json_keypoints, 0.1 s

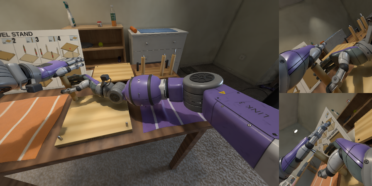R 624 211 104, -17 99 -1, 98 17 5, 62, tips 15 8 124, 21 85 125, 4 85 125, -13 86 122. L 651 185 107, 43 -20 -88, -80 37 -47, 29, tips 56 -104 74, 27 -143 97, 5 -153 102, -17 -145 98. Base. Head -12 40. Camera 226 -18 349, 75 -16 -64, -21 -98 0
{"right": {"points": [644.9, 92.5, 104.4, 583.9, 203.7, 101.7, 665.0, 217.8, 105.7], "thumb": [14.9, 8.0, 124.5], "index": [21.5, 85.3, 125.0], "middle": [3.8, 85.5, 124.9], "ring": [-12.6, 86.2, 121.7]}, "left": {"points": [599.5, 208.2, 212.9, 630.9, 193.7, 95.4, 670.1, 175.4, 118.4], "thumb": [55.6, -104.2, 74.0], "index": [26.8, -143.3, 97.0], "middle": [4.7, -153.2, 102.2], "ring": [-17.4, -144.6, 98.0]}, "base": [0.0, 0.0, 0.000], "head": [-0.208, 0.697]}

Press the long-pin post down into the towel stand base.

{"right": {"points": [645.1, 92.4, 104.2, 584.0, 203.6, 101.5, 665.2, 217.7, 105.4], "thumb": [14.9, 8.1, 124.5], "index": [21.5, 85.5, 125.0], "ring": [-12.5, 86.4, 121.3]}, "left": {"points": [599.5, 208.5, 205.8, 630.8, 193.6, 88.3, 670.2, 175.3, 111.5], "thumb": [55.8, -104.4, 73.6], "index": [27.0, -143.8, 96.5], "middle": [4.8, -153.3, 102.1], "ring": [-17.3, -144.7, 97.9]}}
